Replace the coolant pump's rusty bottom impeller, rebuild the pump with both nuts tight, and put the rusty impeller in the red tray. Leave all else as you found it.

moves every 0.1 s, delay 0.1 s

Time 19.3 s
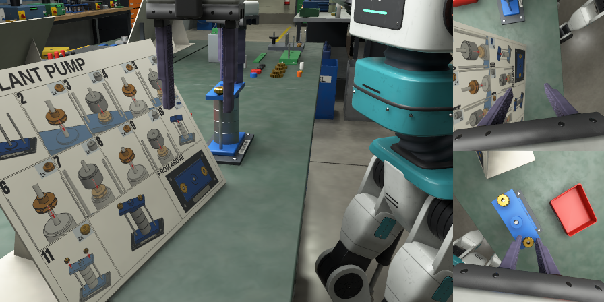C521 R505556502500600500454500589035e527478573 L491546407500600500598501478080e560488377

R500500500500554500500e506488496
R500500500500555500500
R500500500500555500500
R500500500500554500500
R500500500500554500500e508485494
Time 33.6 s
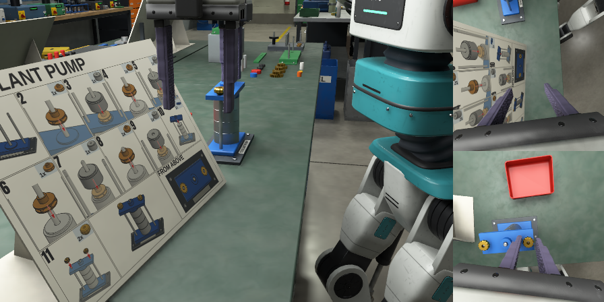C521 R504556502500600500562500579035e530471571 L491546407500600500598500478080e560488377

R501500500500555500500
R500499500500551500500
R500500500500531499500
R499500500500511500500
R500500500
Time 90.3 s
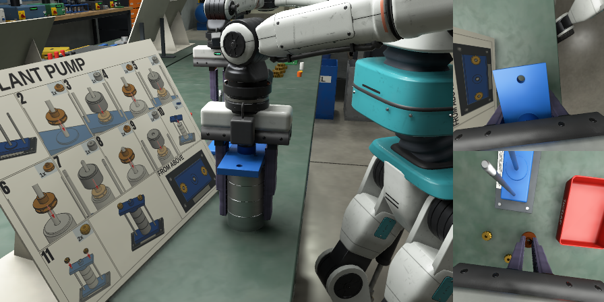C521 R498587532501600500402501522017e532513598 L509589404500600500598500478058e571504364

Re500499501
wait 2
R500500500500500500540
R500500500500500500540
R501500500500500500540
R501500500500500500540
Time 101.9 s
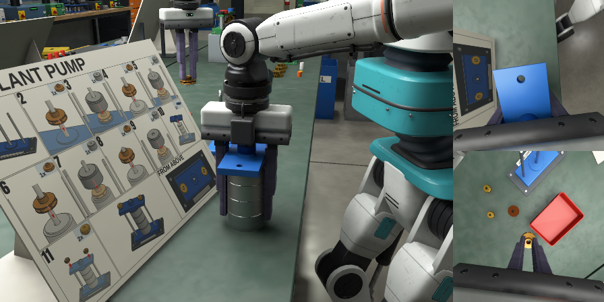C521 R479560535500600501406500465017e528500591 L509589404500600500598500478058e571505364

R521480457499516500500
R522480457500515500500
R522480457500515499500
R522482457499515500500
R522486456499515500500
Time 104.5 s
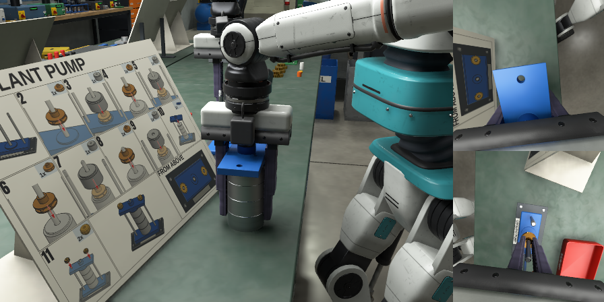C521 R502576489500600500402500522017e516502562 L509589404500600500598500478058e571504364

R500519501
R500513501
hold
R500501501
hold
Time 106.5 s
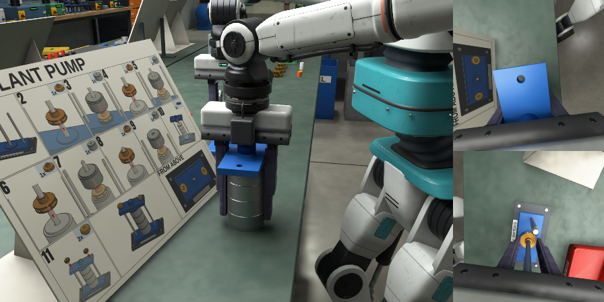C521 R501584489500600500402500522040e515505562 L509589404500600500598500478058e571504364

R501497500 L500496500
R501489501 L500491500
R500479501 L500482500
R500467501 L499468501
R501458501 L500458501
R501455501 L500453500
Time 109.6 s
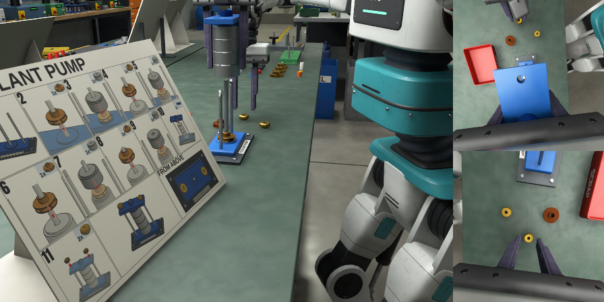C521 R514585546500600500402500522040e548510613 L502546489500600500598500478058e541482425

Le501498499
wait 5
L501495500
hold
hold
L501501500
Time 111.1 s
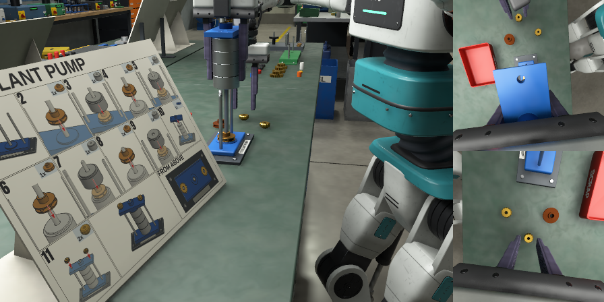C521 R514585546500600500402500522040e548510613 L502554489500600500598500478058e540485424

L501510500
L501510500
L501510500
L501509500
L501510500
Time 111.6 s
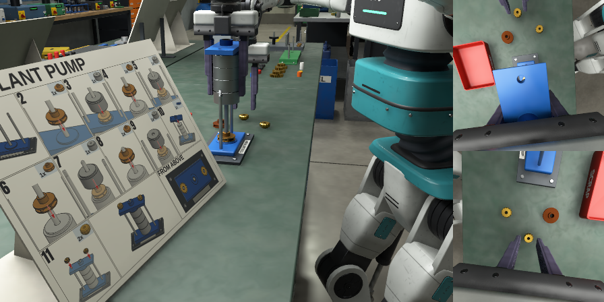C521 R514585546500600500402500522040e548510613 L502562489500600500598500478058e539489423

L501510500
L501510500
L501509500
L501510500
L501510500
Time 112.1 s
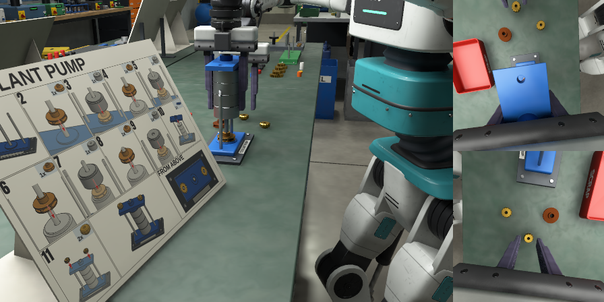C521 R514585546500600500402500522040e548510613 L502570489500600500598500478058e537493423

L501509500
L501509500e499503502
L501510500e499503502
L501510500e498506502
L501510500e498506502
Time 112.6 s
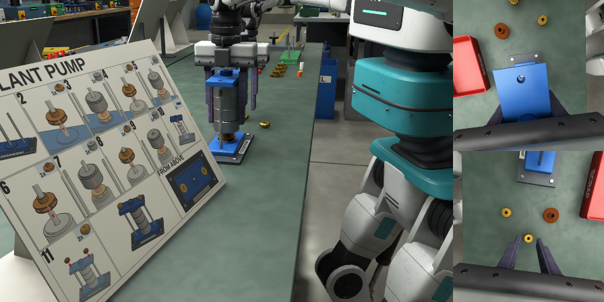C521 R514585546500600500402500522040e548510613 L502578489500600500598500478058e536497423

L501510500e498506502
L501508500e499503501
L501505500e499502502
L501502500e499502502
Le500501500
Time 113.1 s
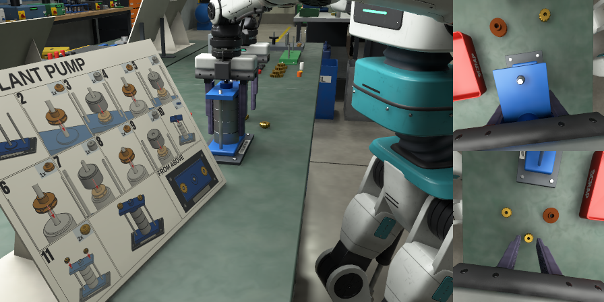C521 R514584546500600500402500522040e548510613 L502584489500600500598500478058e536499424

L501499499
L501496499
hold
hold
hold
hold
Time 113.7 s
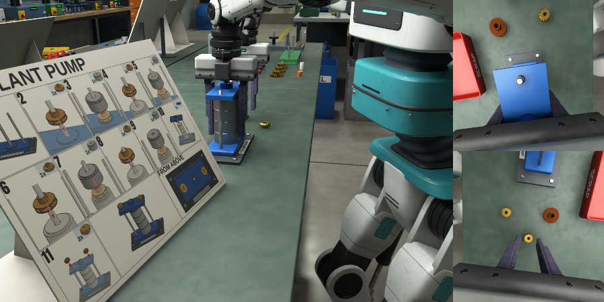C521 R514584546500600500402500522040e548510613 L502584489500600501598500478058e536499424

hold
hold
L501499500500500500518
hold
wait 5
L500494499
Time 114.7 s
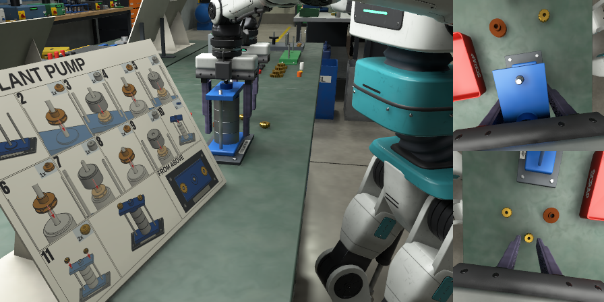C521 R514585546500600500402500522040e548510613 L502583489500600500598500478076e536499424

L500484499
L499473496
L498465491
R500505500 L495463479
R500512500 L493465468
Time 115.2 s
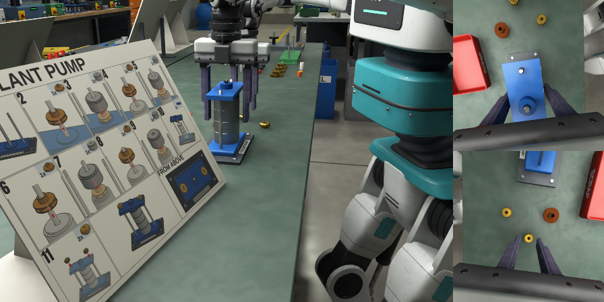C521 R514585546500600500402500522040e548510613 L501570486500600501598500478076e538491419

R499516500 L491468461
R499516500 L492470458
R500511500 L502477456
L514485455499500500500
L522492454e523491458
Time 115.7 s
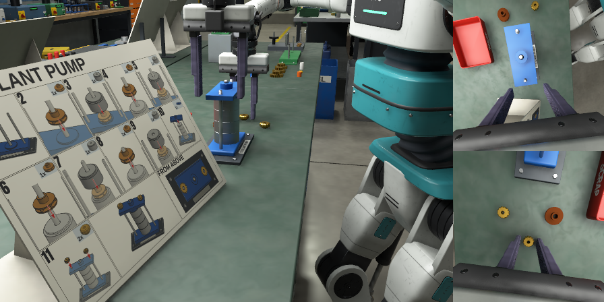C521 R514592546500600500402500522040e548512612 L500555463500600501598500478076e546485400

L524496454
L520498452
L513499449
L506500448
L502500447
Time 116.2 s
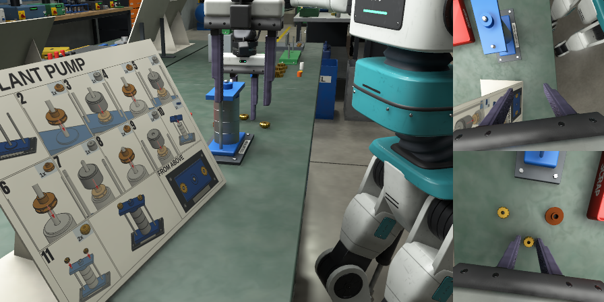C521 R514592546500600500402500522040e548512612 L509553436499600501598501478076e561486378

L500500448e524506476
L499500449e523505480
L499500459e517506485
L499501472e511504491
L500500486
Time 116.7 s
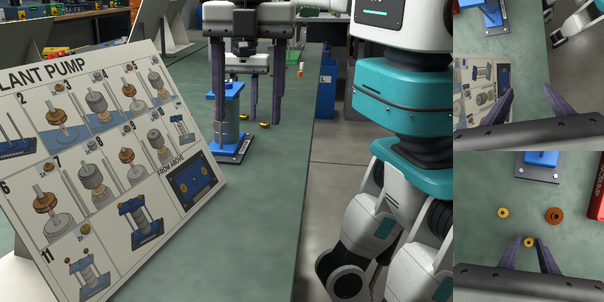C521 R514592546500600500402500522040e548512612 L510553411500600501598500478076e572490367

hold
hold
hold
hold
hold
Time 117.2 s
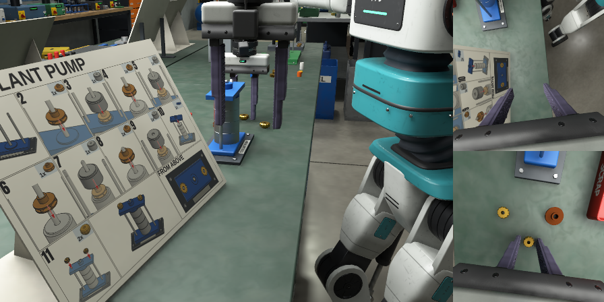C521 R514592546500600500402500522040e548512612 L510553409500600500598500478076e572490367

L499500500
hold
R499501500 L499501500
hold
R500500500
hold
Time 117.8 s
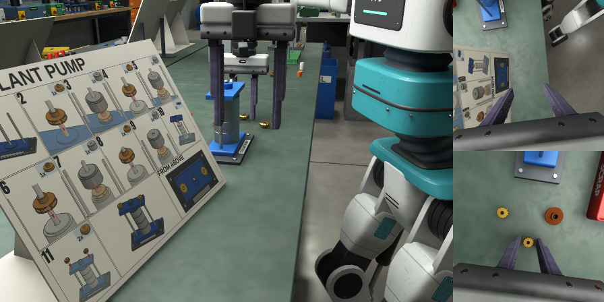C521 R514592546500600500402500522040e547512612 L509553409500600500598500478076e572490367

R500500500500500501460
R500500500
hold
hold
hold
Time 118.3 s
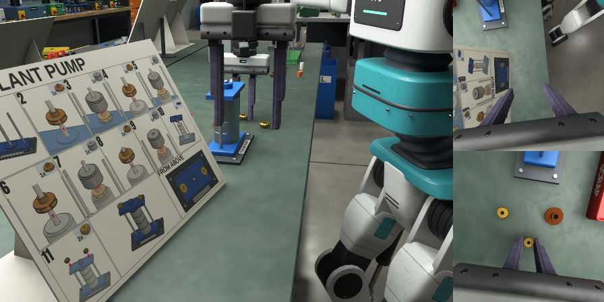C521 R514592546499600500402499522026e548512612 L509553409500600500598500478076e572490367

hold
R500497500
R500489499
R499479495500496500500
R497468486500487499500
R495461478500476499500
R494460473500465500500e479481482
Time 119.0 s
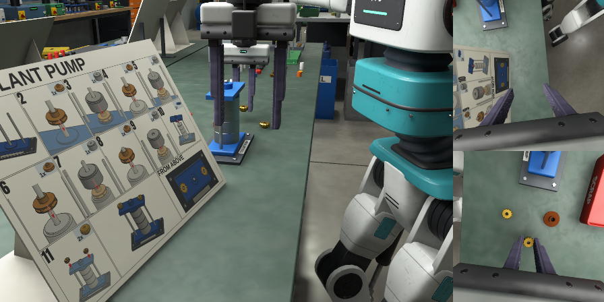C521 R513581542500600500400500508026e544508609 L509553409500600500598500478076e572490367

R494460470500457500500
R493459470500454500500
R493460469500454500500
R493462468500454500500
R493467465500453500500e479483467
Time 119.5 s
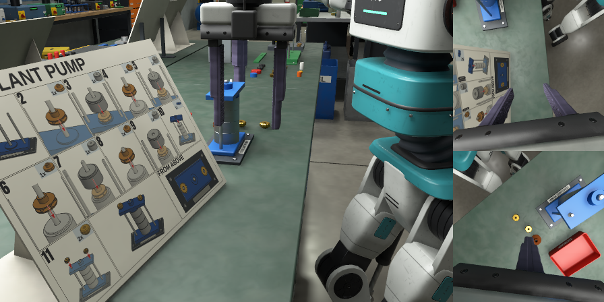C521 R509558525500600500426500432000e531499595 L509553409500600500598500478076e572490367

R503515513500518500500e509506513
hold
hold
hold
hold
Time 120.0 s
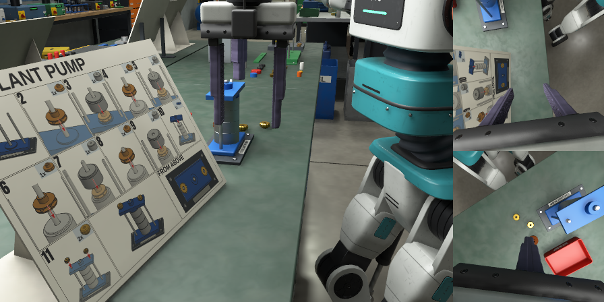C521 R510560527500600500422500437000e533500598 L509553409500600500598500478076e572490367

R500500500500500500540
hold
hold
hold
hold
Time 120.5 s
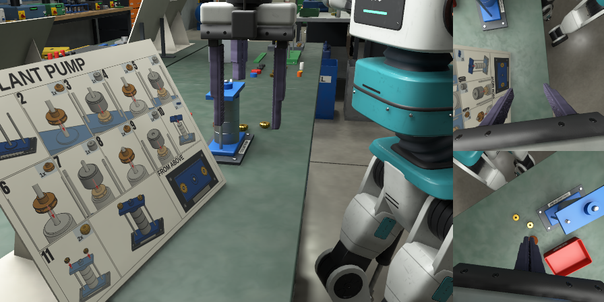C521 R510560527500600500422500437023e533500598 L509553409500600500598500478076e572490367

hold
R500504500500502500500
R501512498500505500500
R502523495500508500500
R503535492500510500500
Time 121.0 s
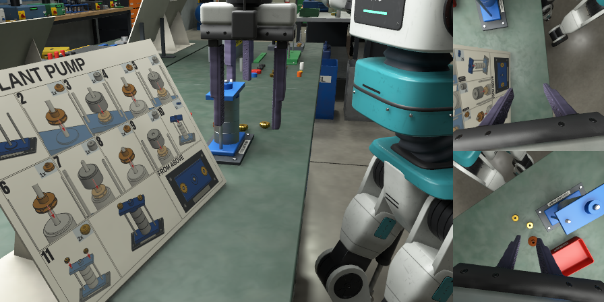C521 R510564526500600500419500442040e533502597 L509553409500600500598500478076e572490367

R504543491500512500500
R504545492500513500500
R503539494500512500500
R502530497500509500500e497509497
R500522499500505501500
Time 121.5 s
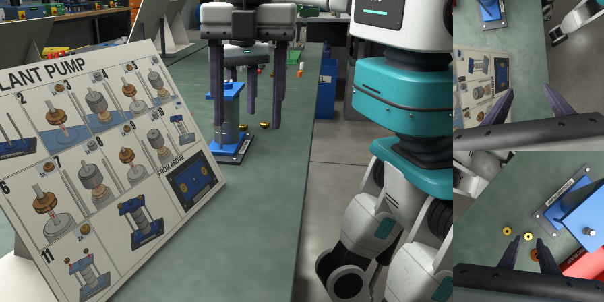C521 R512585522501600501408501461040e529510594 L509553409500600500598500478076e572490367

R499517500
R500511500
R500505500
hold
hold
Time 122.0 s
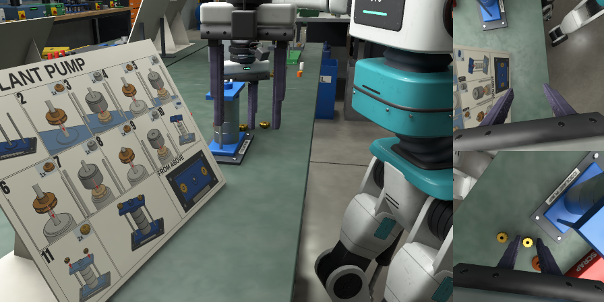C521 R512592522500600501407500463040e529512594 L509553409500600500598500478076e572490367

hold
R500499500500500500460
hold
R500500500
hold
hold
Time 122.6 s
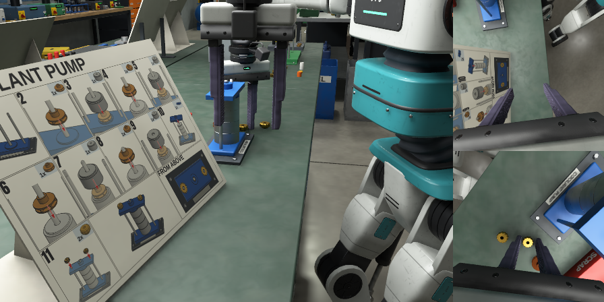C521 R512592522500600501407500463026e529512594 L509553409500600500598500478076e572490367

hold
R500495500
R500487500
R500475499500496500500
R499462497500487500500
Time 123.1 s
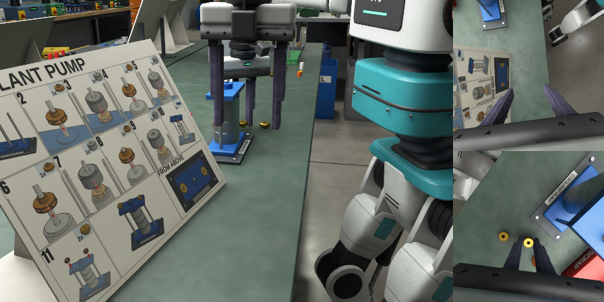C521 R512586522500600501408500461026e529510594 L509553409500600500598500478076e572490367

R499454495500476499500
R498450494500466499500
R497449492500460500500e497478491
R497450491500458500500e496477488
R496456484501458500500
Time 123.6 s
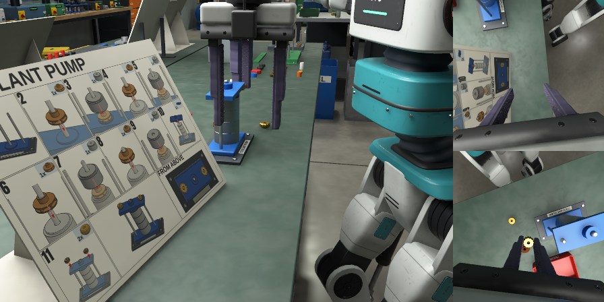C521 R511559518500600500449500414026e528499591 L509553409500600500598500478076e572490367

R493467473501458500500
R489480462500458500500
R486491454500458500500
R486498451500458501500
R486500450499459501500e487499453
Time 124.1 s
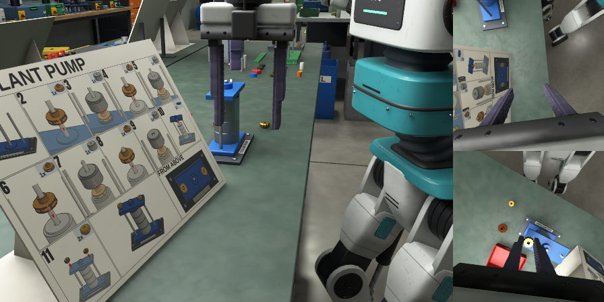C521 R505549497500600501527501404026e519495569 L509553409500600500598500478076e572490367

R486501450499459501500e491498453
R485502451499458501500
R488506461499463501500
R492510476499471501500
R495510489499482501500
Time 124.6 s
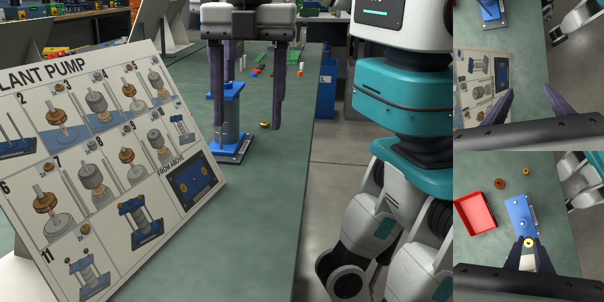C521 R499551475500600501583500444026e516497547 L509553409500600500598500478076e572490367

R498505496499493501500
hold
hold
R500503502
R500506503
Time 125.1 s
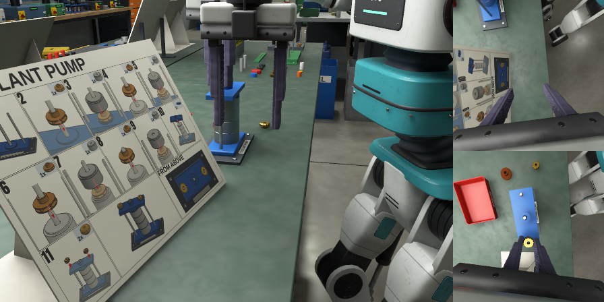C521 R498553474499600500586500450026e515498547 L509553409500600500598500478076e572490367

R500508502
R500507501500504500500
R500504500500523500500
R500502500500543500500
R500502500500553500500
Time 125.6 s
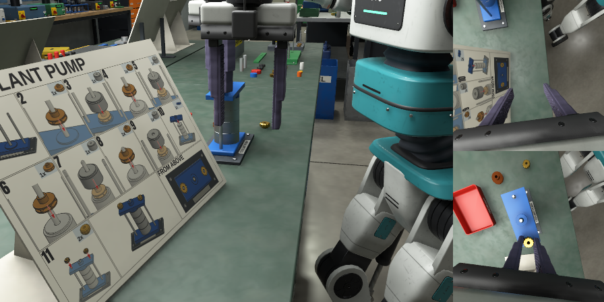C521 R498555475499600500565500424026e515499548 L509553409500600500598500478076e572490367

R500502500500555499500
R500501500500555499500
R500501500500555500500
R500501500500555500500e502492501
R500501500500555499500
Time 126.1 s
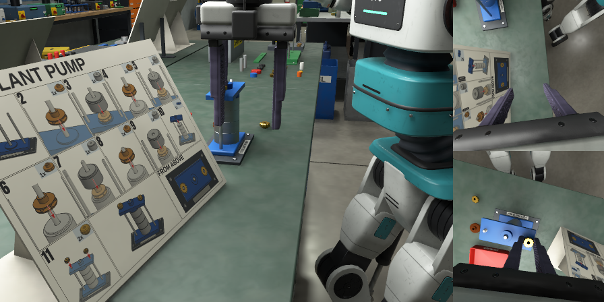C521 R498555475500600500467500406026e516496547 L509553409500600500598500478076e572490367

R500501500500555500500
R500501500500555500500
R500501500500555499500
R500501500500555500500
R500501501500555500500
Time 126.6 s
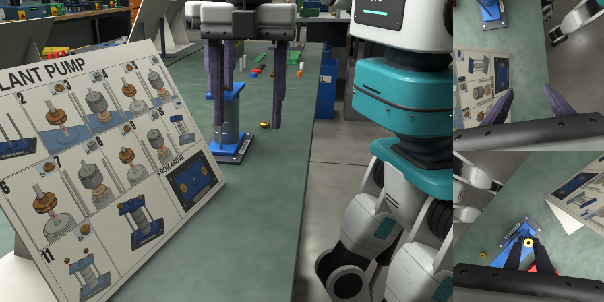C521 R498555475500600500402500482026e517493547 L509553409500600500598500478076e572490367

R500501501500555500500
R500501501500555500500e502492501
R500501500500554500500
R500501500500554500500
R500501500500555500500
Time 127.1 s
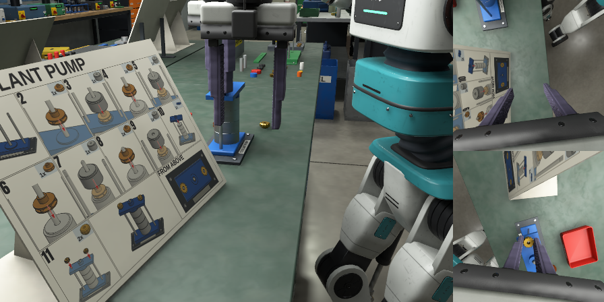C521 R499555475500600500435500576026e518489547 L509553409500600500598500478076e572490367

R500501501500555500500e504489501
R500501500500555500500
R500501500500555500500
R500501500499555500500
R500501500500555500500
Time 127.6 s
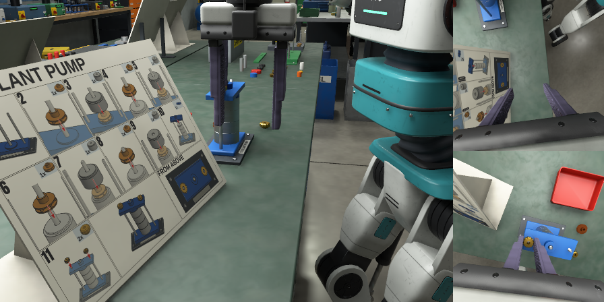C521 R499555475500600500533500594026e520484547 L509553409500600500598500478076e572490367

R500501500500555500500
R500501500500555500500
R500501500500551500500
R500500500500531500500
R500500500500511500500
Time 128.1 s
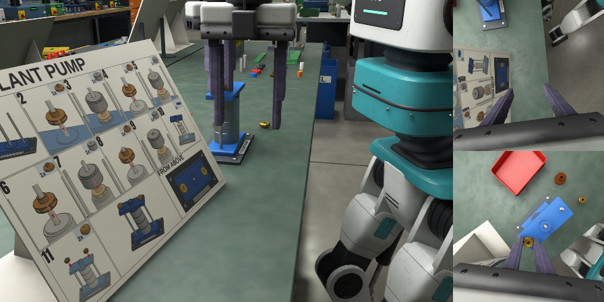C521 R499556475500600500594500533026e521480546 L509553409500600500598500478076e572490367

hold
hold
R500501500500499500514
R500501500499500500509
hold
R500501500500500500500
